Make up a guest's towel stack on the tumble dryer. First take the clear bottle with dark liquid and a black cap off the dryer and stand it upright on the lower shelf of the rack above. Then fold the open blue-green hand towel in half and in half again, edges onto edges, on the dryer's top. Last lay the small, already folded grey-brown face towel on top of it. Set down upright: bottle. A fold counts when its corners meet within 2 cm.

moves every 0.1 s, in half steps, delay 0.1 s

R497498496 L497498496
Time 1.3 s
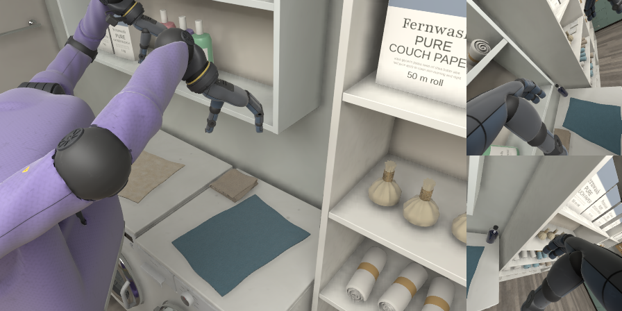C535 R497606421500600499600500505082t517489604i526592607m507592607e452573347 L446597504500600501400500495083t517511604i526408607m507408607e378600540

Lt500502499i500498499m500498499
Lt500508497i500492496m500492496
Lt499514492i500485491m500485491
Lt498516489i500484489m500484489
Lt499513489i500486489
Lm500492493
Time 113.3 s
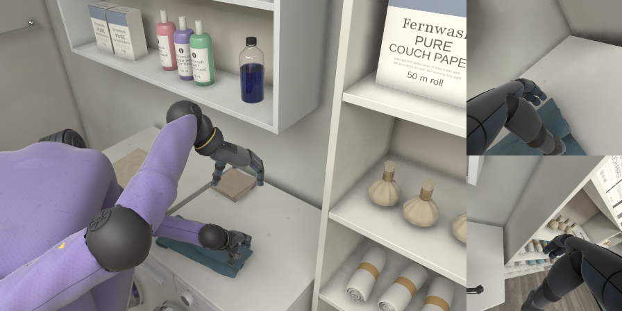C535 R497641421500600499600500505082t517489604i526592607m507592607e453606346 L493754466503600506447507416072t517504605i526416606m507416606e408714475

Lt500493501m500502500
Lt500498500m500501500
Lt500499500m500501500
L498506498
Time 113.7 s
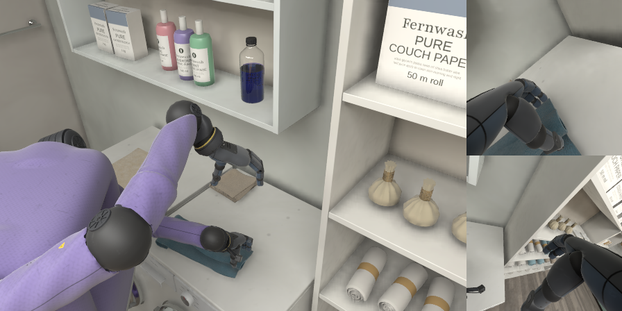C535 R497641421500600499600500505082t517489604i526592607m507592607e453606346 L493754466503600506447507416062t517498606i526420606m507420606e409714474

L498516498e505496507
L498522498e508494511
L498522500e507494509
L495514495e502498502
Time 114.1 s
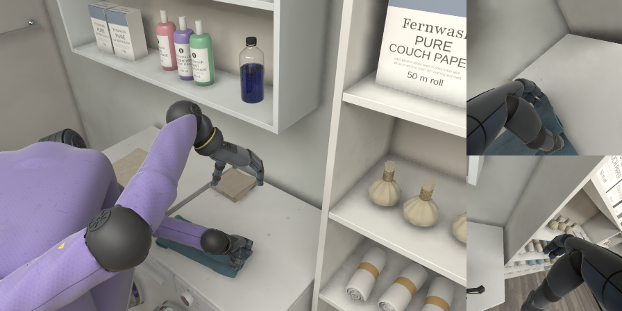C535 R497641421500600499600500505082t517489604i526592607m507592607e453606346 L493758466503600506447507416062t517499606i526421606m507421606e409713476

L490504485e499502496
L487500480
L487498480
L487496482
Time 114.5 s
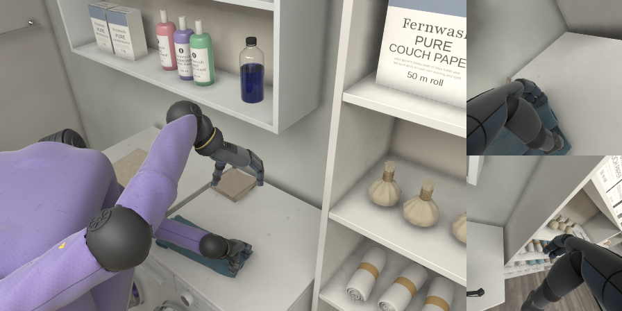C535 R497641421500600499600500505082t517489604i526592607m507592607e453606346 L492760464503600506447507416062t517499606i526421606m507421606e409714476

L487498482
L487498482
L487498480
L487498480
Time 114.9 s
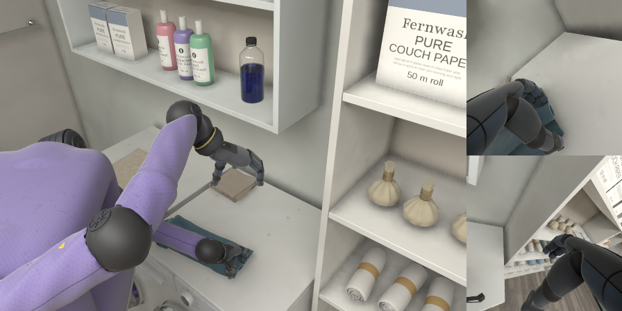C535 R497641421500600499600500505082t517489604i526592607m507592607e453606346 L490760460503600506447507416062t517499606i526421606m507421606e408714474

L487498482
L490498487
hold
hold
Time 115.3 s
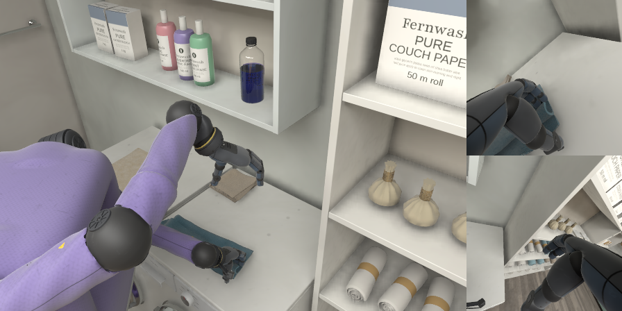C535 R497641421500600499600500505082t517489604i526592607m507592607e453606346 L487760456504600506447507416062t517499606i526421606m507421606e406715472

L498498498t500498500i500503500m500503500
L496496499t500495500i500505500m500505500
Li500505500m500505500
L496496499t500495500i500505500m500505500
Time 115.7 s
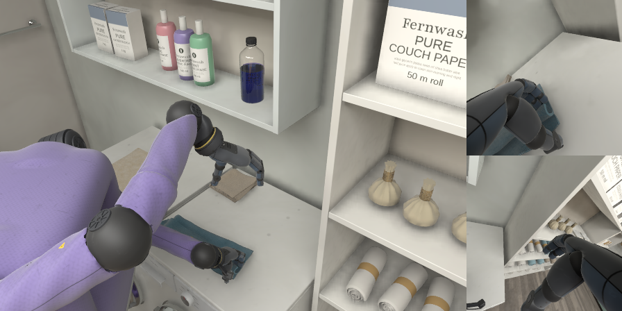C535 R497641421500600499600500505082t517489604i526592607m507592607e453606347 L487760456503600506447507416056t517496606i526424606m507424606e406715472

L495496497t500496500i500505500m500505500
L495496497t500496500i500505500m500505500
L495496497t500496500i500505500m500505500
L495496497t500496500i500505500m500505500
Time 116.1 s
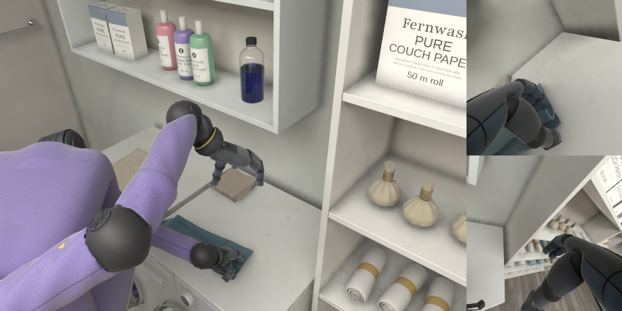C535 R497641421500600499600500505082t517489604i526592607m507592607e453606346 L486760455503600506447507416046t517492606i526430606m507430606e406715472

L495496497t500496500i500505500m500505500
Lt500496500i500505500m500505500
L496498499t500496500i500505500m500505500
L495496497t500496500i500505500m500505500
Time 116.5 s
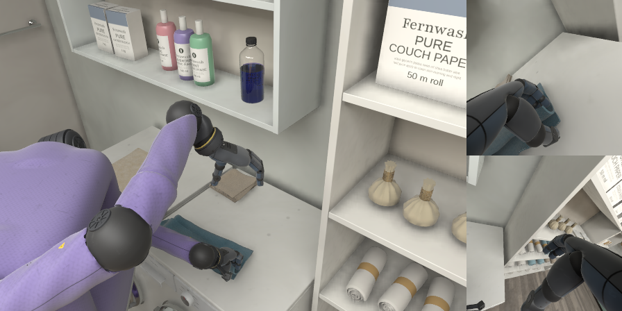C535 R497641421500600499600500505082t517489604i526592607m507592607e453606346 L486760455503600506447507416036t517487606i526436606m507436606e405716472

L495496497t500496500i500505500m500505500
L495498497t500496500i500505500m500505500
L494498499t499495500i500505500m500505500
L496496499t499495500i500505500m500505500
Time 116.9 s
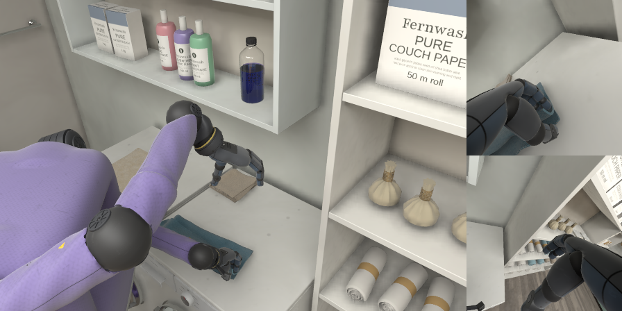C535 R497641421500600499600500505082t517489604i526592607m507592607e453606346 L485760455503600506447507416026t517483606i526442606m507442606e405716472

L496496499t500495500i500505500m500505500
Lt500495500i500505500m500505500
Lt500495500i500505500m500505500
Lt500495500i500505500m500505500
